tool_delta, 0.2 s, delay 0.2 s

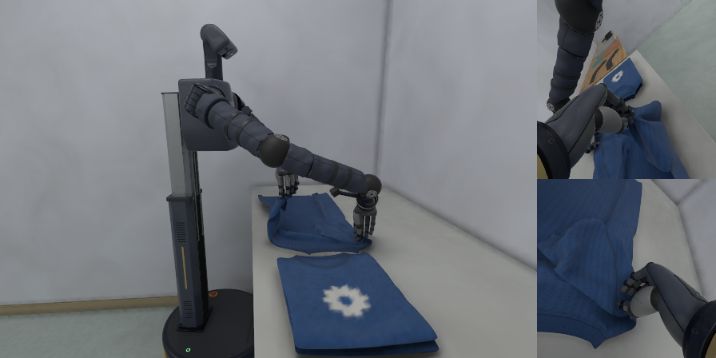R 309 427 911, -3 99 -10, 25 11 96, 14, tips 15 33 125, 21 61 125, 4 61 125, -13 62 122, -28 64 109. L 47 291 973, 1 98 -20, -9 20 97, 0, tips 13 -40 125, 22 -51 126, 1 -51 126, -13 -47 122, -27 -49 109. Base. Camera 447, 0 23 97, 100 2 0

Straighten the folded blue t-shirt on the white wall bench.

R500499494500500500501t500500500i500501500m500500501r500501500l500499500 L494500500500500500500t507461479i496523488m504512493r500500500l500500500 B500500500
